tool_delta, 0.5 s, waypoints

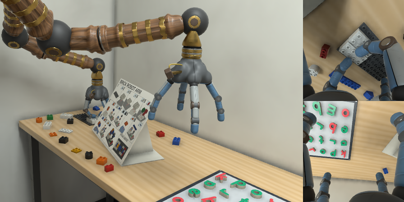R 124 272 891, 0 100 0, -9 0 100, 195, tips 0 -110 179, 109 0 179, 0 109 179, -109 0 179. L -272 510 1565, 0 100 0, -76 0 -65, 18, tips 0 19 163, 133 0 168, 0 -19 163, -132 0 168. Base. Camera 540, 1 25 97, 100 -5 0

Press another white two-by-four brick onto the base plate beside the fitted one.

R500500500t500500500 L500500506500500500485t500498498i500500500m500503498r500500500 B500500500
